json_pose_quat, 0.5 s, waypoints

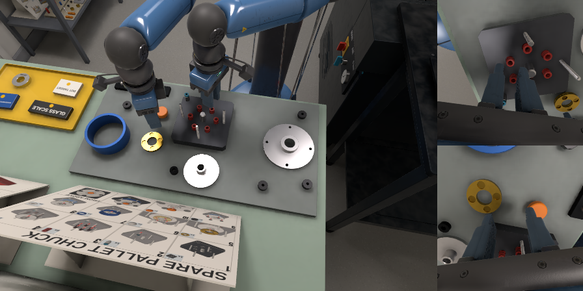R 532 -241 79, 0 0 -100, -87 -50 0, 44. L 448 -110 95, 0 0 -100, 97 -26 0, 20. Base. Camera 853 40 659, -44 -14 -89, -29 96 -1
{"right": {"position": [0.532, -0.241, 0.079], "rotation": [0.001, -0.865, 0.502, 0.000], "gripper": 0.044}, "left": {"position": [0.448, -0.110, 0.095], "rotation": [0.002, 0.793, 0.610, -0.001], "gripper": 0.020}, "base": [0.000, 0.000, 0.000]}

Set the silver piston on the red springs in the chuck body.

{"right": {"position": [0.552, -0.204, 0.079]}, "left": {"position": [0.454, -0.080, 0.115], "rotation": [-0.001, 0.793, 0.610, -0.001], "gripper": 0.065}}
